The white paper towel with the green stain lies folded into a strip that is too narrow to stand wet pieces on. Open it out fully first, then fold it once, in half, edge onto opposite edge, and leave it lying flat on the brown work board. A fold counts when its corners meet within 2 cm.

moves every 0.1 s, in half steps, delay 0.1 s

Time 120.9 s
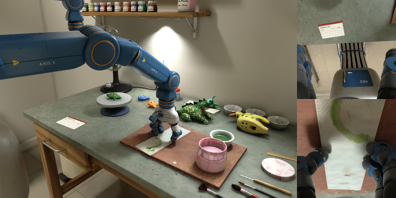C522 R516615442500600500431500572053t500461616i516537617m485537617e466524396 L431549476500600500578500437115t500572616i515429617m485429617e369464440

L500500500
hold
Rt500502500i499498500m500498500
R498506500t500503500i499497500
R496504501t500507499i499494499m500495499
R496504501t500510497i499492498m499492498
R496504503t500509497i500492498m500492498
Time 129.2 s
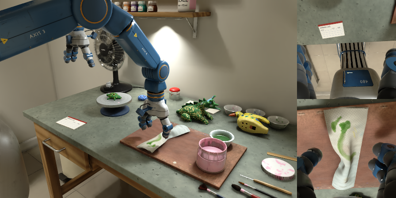C522 R506603432500600500431500572073t500452616i515547617m485547617e464499390 L431549476500600500578500437115t500572616i515429617m485429617e369464440

R506504509t500512500i500488500m500488500
R508504509t500512500i500488500m500488500
R508504509t500513500i500488500m500488500
R507504507t500512500i500488500m500488500
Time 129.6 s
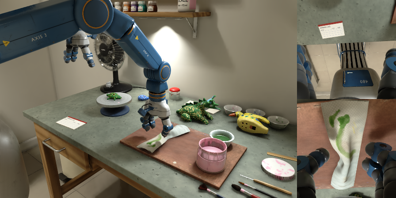C522 R507604434500600500431500572049t500464616i515535617m485535617e464502392 L431549476500600500578500437115t500572616i515429617m485429617e369464440

R505504507t500503499i500498500m500498500
R506504509t500510496i500492497m500492497
R506504509t500503500i500496500m500496500
R508504509t500505498i500496499m500495499
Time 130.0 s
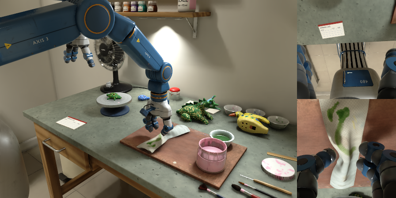C522 R509605436500600500431500572031t500473616i515527617m485527617e465505393 L431549476500600500578500437115t500572616i515429617m485429617e369464440

R507504507t500510495i500492497m500492497
R503506504t500500501i500498501m500498501
R500508502t500503499i500497499m500497499
R500510500t500495503i500502502m500502502
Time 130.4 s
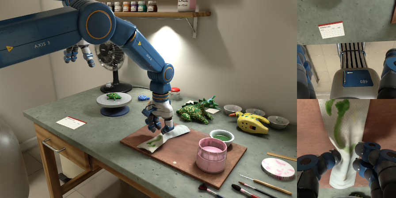C522 R510607438500600500431500572016t500481613i515520615m485520615e465508393 L431549476500600500578500437115t500572616i515429617m485429617e369464440

R500512500i500501501
R498512500
R498514500
R500514498
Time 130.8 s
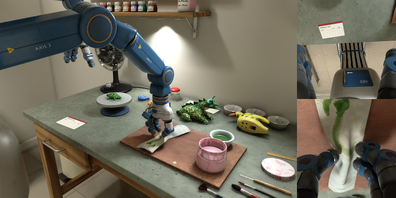C522 R510609438500600500431500572022t500477615i515522617m485522617e465510394 L431549476500600500578500437115t500572616i515429617m485429617e369464440

R500512498
R500512500
R500512500
R500510500
